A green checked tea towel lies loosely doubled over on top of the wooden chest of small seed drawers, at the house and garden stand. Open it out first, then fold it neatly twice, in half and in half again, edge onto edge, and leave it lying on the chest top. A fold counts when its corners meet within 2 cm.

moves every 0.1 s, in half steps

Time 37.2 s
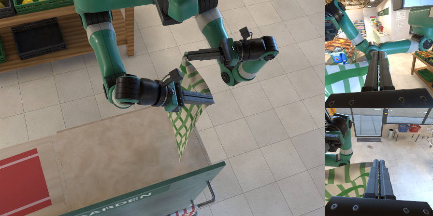C563 R552692358591540513514500401002e484718379 L537695398401505486486499599002e592751421

R501460498 L497460500
hold
hold
hold
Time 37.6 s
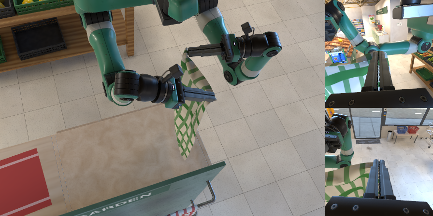C563 R552688358592538512513501401002e484714379 L537692398401506487487499599002e593746418

R500500500
hold
hold
hold
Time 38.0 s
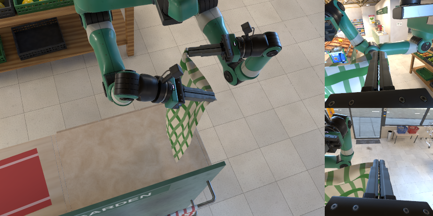C563 R552688358592538512513501401002e484714379 L537692398401506487487499599002e593746418

hold
hold
hold
hold
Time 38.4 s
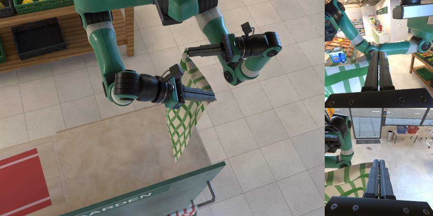C563 R552688358592538512513501401002e484714379 L537692398401506487487499599002e593746418

hold
hold
hold
hold
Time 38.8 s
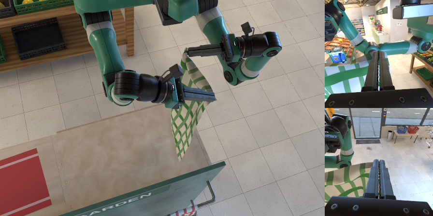C563 R552688358592538512513501401002e484714379 L537692398401506487487499599002e593746418

hold
hold
hold
hold
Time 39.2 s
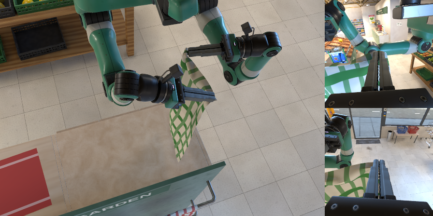C563 R552688358592538512513501401002e484714379 L537692398401506487487499599002e593746418

hold
hold
hold
hold
hold
